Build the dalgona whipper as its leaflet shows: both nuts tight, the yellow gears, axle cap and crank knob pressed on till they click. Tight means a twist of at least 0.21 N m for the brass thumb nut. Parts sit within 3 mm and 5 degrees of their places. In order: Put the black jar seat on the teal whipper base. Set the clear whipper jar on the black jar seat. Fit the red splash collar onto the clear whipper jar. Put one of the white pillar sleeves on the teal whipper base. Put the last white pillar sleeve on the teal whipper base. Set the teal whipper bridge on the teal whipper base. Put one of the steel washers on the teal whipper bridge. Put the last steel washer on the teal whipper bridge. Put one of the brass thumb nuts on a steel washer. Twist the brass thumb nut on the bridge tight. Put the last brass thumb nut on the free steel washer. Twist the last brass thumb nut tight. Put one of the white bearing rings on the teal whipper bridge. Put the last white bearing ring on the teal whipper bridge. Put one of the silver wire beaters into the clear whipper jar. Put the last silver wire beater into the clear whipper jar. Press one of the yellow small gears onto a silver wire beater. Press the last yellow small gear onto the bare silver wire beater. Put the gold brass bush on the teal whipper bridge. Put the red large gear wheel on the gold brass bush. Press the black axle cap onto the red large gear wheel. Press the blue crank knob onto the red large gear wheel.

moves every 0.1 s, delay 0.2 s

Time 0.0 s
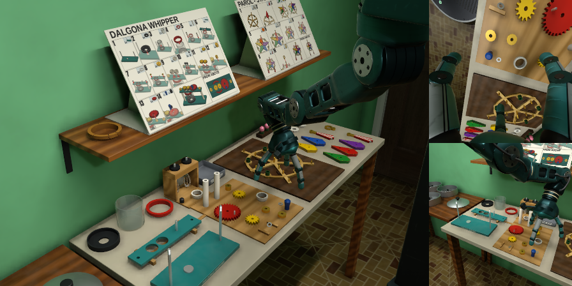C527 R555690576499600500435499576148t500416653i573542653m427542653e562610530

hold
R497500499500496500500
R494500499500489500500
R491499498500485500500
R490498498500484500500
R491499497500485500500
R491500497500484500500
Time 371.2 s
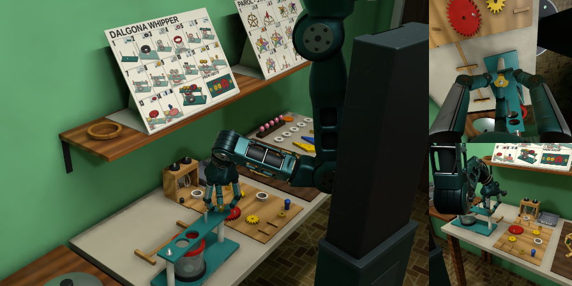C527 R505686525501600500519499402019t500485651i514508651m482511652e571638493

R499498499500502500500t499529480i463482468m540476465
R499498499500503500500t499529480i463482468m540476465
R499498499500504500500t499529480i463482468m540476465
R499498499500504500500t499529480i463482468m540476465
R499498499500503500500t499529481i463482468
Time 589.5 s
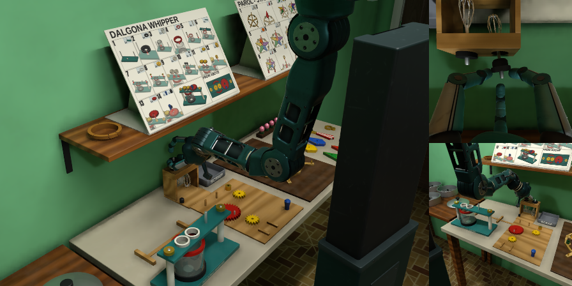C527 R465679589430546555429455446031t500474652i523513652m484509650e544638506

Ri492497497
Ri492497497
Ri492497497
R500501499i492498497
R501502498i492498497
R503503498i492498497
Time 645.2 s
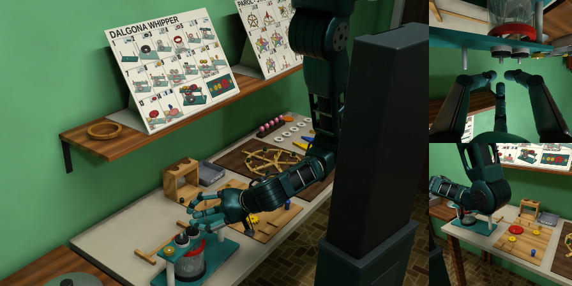C527 R487675497411542517463453420017t500483653i515508652m486508652e578634519

R493494514499506493500t500498500i503501500m498501500
R494494518499506492500t500499500i501501500
R495495520499506491500t500497500i503502500m497502500
R497496521498505491500t500499500i501501500m499501500
R499497522497505491500t500497500i503502500m497502500
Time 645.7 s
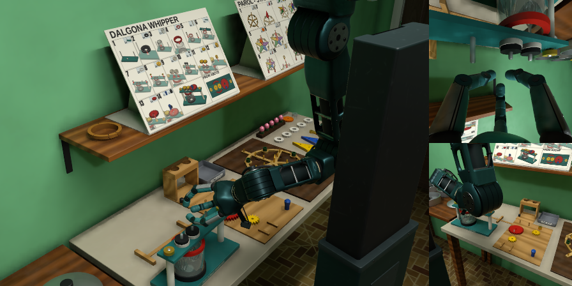C527 R484673504418552523451458424022t500481653i517510652m483510652e579635510

R501498524497504490500t500499500i501501500m499501500
R502500524497503490500t500496500i503502500m497502500
R503501525497503489500t500499500i501500500m499501500
R505502525496502489500t500496500i503502500m497502500
R507503525496501489500t500499500i501501500m499501500
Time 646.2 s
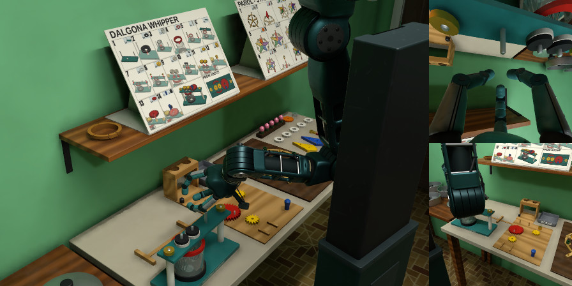C527 R485672516431568525439464430030t500477653i520512652m480512652e577637499

R509505524496500488500t500496500i503502500m497502500
R511505524496500487500t500499500i501501500m499501500
R514506524495499487500t500496500i503502500m497502500
R515508523495497487500t500499500i501501500m499501500
R516510522496496488500t500496500i503502500m497502500
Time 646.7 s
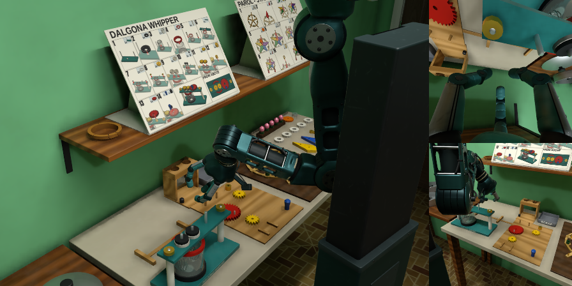C527 R490675530448583519431473433036t500473653i523513652m477513652e569639493

R517511521496496487500t500499500i501501500m499501500
R518512520496495487500t500497500i503502500m497502500
R519514518496494487500t500499500i501501500m499501500
R520516517497494488500t500496500i504502500m497502500
R521518515497494488500t500499500i501501500m499500500
